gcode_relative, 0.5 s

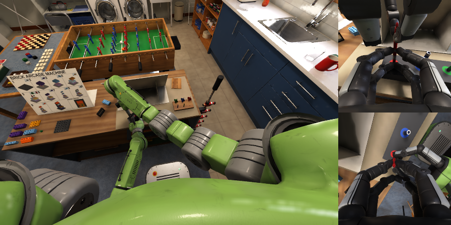R 514 182 887, 0 0 -100, -88 -48 0, 1, tips 18 -9 147, 18 8 147, -18 6 146, -18 -5 146. L 511 166 830, 93 14 -34, 15 -99 0, 4, tips 18 10 146, 18 -10 146, -18 -7 146, -18 5 146. Base. Camera 98 -9 1545, 49 -8 -87, -16 -99 0

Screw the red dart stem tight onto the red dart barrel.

T1 G91 G1 X18.4 Y-3.2 Z0.0 A0.0 B0.2 C-64.0 S0.0
T2 G91 G1 X0.0 Y0.0 Z0.0 A0.0 B0.0 C0.0 S0.0
